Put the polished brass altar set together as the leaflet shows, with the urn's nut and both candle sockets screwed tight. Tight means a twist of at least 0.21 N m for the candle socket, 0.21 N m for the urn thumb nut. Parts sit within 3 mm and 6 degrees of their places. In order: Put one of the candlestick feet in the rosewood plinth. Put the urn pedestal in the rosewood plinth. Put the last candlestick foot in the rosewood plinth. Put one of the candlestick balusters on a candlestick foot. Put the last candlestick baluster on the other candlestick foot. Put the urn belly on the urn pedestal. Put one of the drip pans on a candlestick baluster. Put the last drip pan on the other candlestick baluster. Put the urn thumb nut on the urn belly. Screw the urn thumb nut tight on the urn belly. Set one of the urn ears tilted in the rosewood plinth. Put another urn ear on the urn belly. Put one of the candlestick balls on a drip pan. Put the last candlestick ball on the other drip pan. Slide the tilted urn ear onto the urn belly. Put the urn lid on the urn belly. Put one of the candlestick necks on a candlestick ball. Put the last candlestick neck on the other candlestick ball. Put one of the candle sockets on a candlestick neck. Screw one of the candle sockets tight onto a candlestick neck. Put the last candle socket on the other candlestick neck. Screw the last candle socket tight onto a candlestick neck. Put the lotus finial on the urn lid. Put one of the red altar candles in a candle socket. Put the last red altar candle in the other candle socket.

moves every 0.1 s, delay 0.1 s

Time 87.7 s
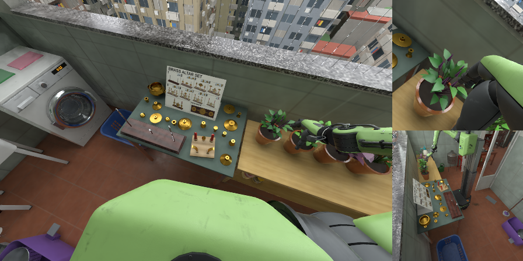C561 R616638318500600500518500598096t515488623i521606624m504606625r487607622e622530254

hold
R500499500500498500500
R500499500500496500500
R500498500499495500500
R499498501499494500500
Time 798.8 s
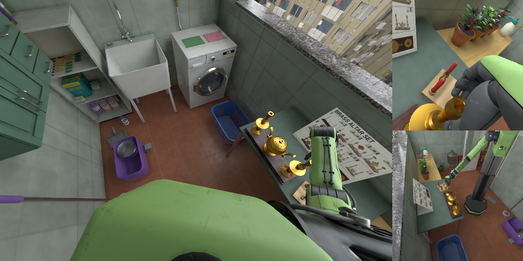C561 R651670295499600499573500432038t514520624i523573626m506574626r490541566e596611249

R500500501493464502500
R499500502493472502500t501504500i500495500m500495500
R499500502496484501500i500494500
Rt501504500i500494500m500494500
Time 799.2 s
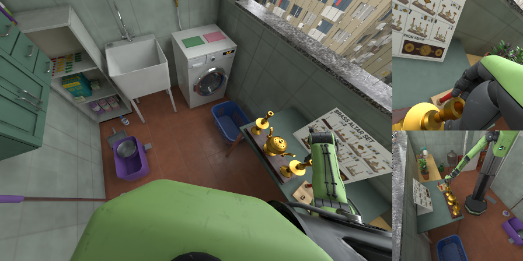C561 R651670295498599490596499471034t515522624i523571626m506572626r490540566e597612240

Rt500504500i500494500m500494500
Rt500504500i500494500m500499500
Rt500504500i500499499
Rt500507498i499495498m500494497
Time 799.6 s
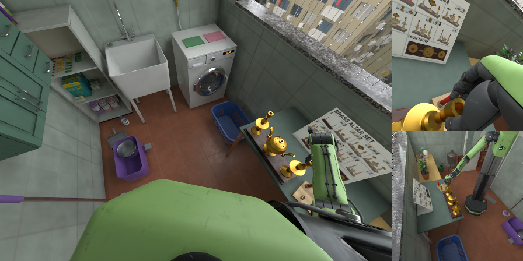C561 R651669295499599489596498473027t515525624i524565626m506569626r490540566e597613239

Rt502523493i498488496m500486495r500500497
R500500500500502500500t503530489i498483495m500482493
R500500500503512499500r500500497
R499500499506523498500t503530489i498484495r500500497
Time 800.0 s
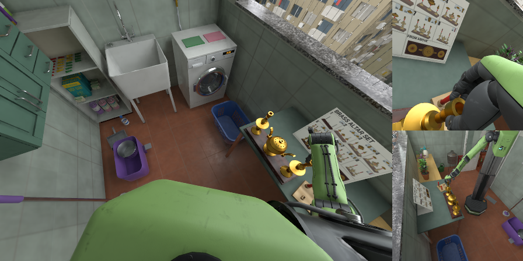C561 R651670295498599490596499471023t515527624i524564625m506567625r490540563e597613239

R499499499506529498500
R498500498505530498500t507534486i497484494m498481492r500500497
R497500498504528498500t510538483i496483494m498478491r500501497
R496500498502525499500t514541480i496482493m498475489
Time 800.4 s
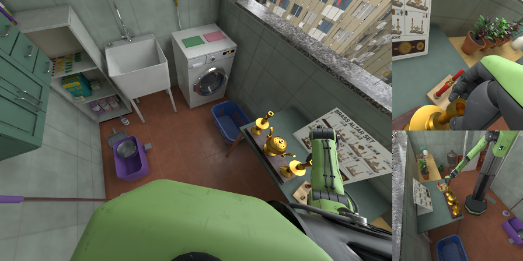C561 R651670295499600499577500436022t508528623i525561625m507568625r490541560e596612245

R496499498501516500500r500501497
Rt517540480i496482492m498474488
Rt518540480r500501498
hold
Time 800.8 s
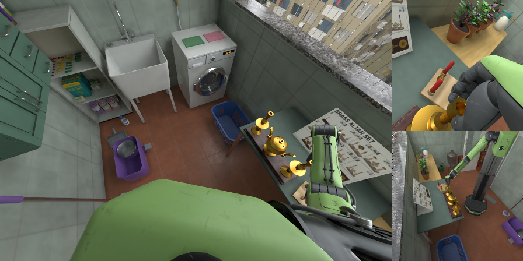C561 R651670295500600501565501424020t507529623i525560625m506569626r490542557e596611250

Rt515531488i496487494m500479491
Rt505511498i498495499m501493498
Rt499499500i499500500m501501500r500499501
Rt499498500i500502500m500502500
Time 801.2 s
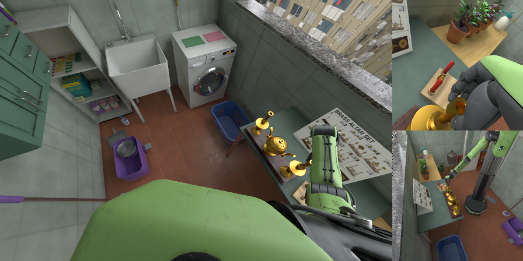C561 R651670295500600501565501424022t507528623i526561625m506570626r490542556e596611250

Rt500497500i500503500m500503500
Rt501496500i500503500m500503500
Rt504492500i500509499m500506499r500499504
Rt506494501i499510499m501502499r500499505
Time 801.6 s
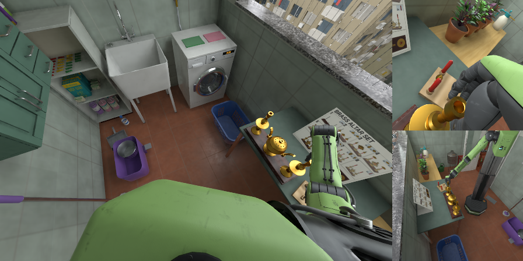C561 R651669295500600501564501423030t507525623i527566626m506573626r490541557e596611251

Rt506497501i498509499m501499499r500499506
Rt505500501i497503501r500500505
Ri498499501r500500504
hold
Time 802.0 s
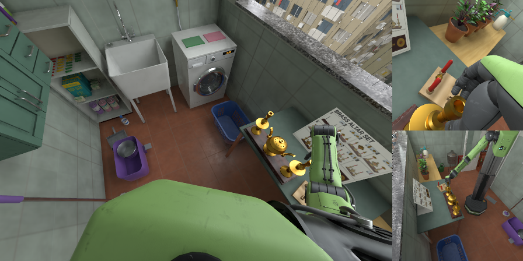C561 R651670295500600501564501423039t514520624i524576625m507574625r490540564e596611251

Ri500498500
R500500500
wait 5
R498500498499495500500
R496500497498487500500
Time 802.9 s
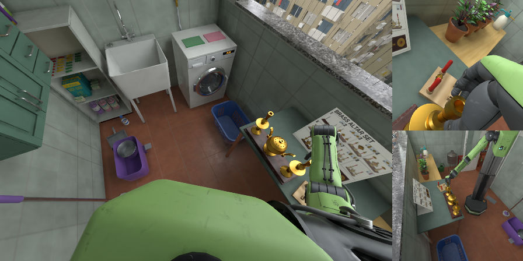C561 R651670295500600501564501423038t515520624i524573626m507573625r490540566e596611251

R497500497497474501500
R499499500495464502500
R500500501493464503500
R499500502493472503500t500504500i500495500m500496500
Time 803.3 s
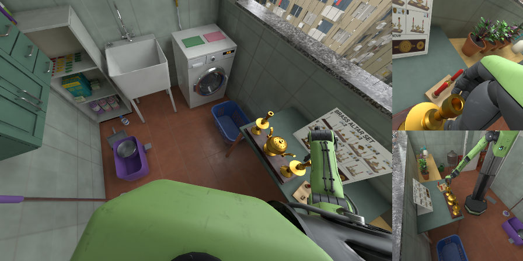C561 R650669294499600496586499449038t515520624i524573626m507573625r490540566e597613242

R499501502496484501500t500505500m500495500
R500500502t500505500i500499500
Rt500505500m499500500
R499500501t500505500m500501500
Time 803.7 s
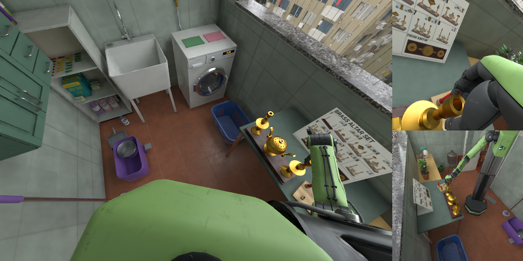C561 R650670294499599489596498474031t515525624i524572626m507570625r490540566e597613238

Rt500505500m500501500
Rt500505500
Rt500500499i500498500m500499500
Rt502515495i499490498m500491497r500500499
Rt504531487i498482495m499483494r500500497
R500500500500502500500t506541479i497476492m499478491
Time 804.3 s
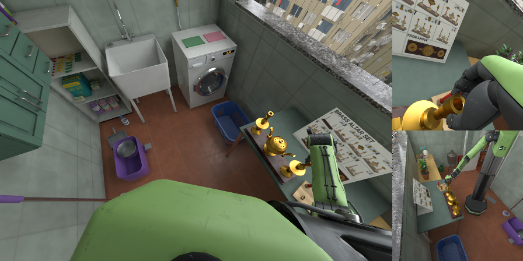C561 R650670294499599489596498473025t515530624i524571626m506570625r490540565e597613238

R500499500503512499500i497478493r500500497
R500499499506523498500i497478493r500500497
R499499499506529498500
R499499498505530498500t510540479r500500497
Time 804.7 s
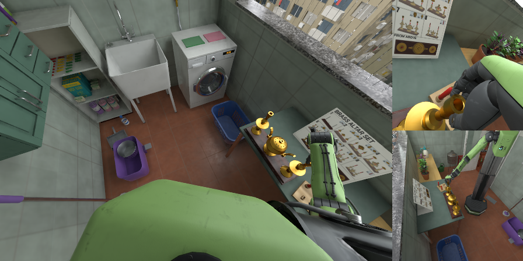C561 R650670294499600495588499453022t510532623i525569625m506569625r490540561e597613240

R498499498503528498500
R498499498502525499500t515539479r500501497
R498499498501516500500
Rt518539480i495479493r500501498
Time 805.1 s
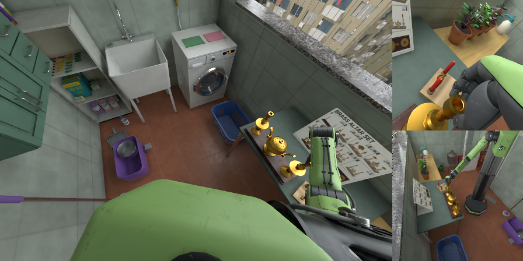C561 R650670294500600500565500424019t506534622i526568625m506567624r490541558e596612248

R499498500500501500500
Rt519538479i495478492r500501499
Rm500485493
R501499502t513530486i497482494m500490495
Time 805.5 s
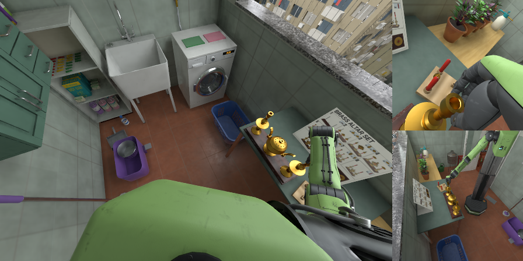C561 R650670294500600500564500423017t510533623i524569625m506563623r490542557e596612250

Rt504511497i499494499m500497499
Rt499499500i500501500m500501500r500499500
Rt499498500i500502500m500503500
Rt500497500i500503500m500504500
Rt500497500i500504500m500505500
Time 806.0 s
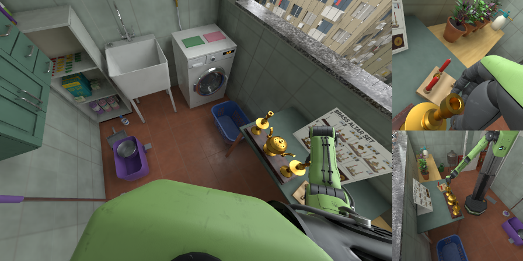C561 R650670294500600500563500423023t509530623i525572625m506565624r490542556e596611250

Rt503488500i499507500m500510501r500499504
Rt505489501i499504500m500511501r500499505
Rt505492501i499500500m500506501r500499507
Ri500497500m500500501r500500506
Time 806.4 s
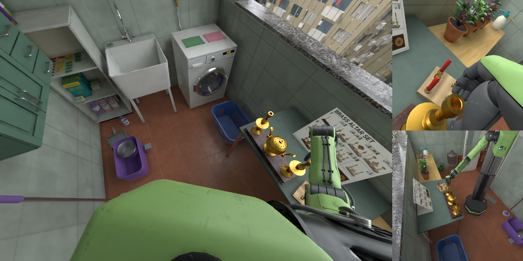C561 R650670294500600500564500423041t512520624i524578626m506576625r490540560e596611250

R500499500i500497500
R500494500499502500500t501500500
R500488500499504499500t501499500i500501500m501500500r500500501
R501484502i500501500
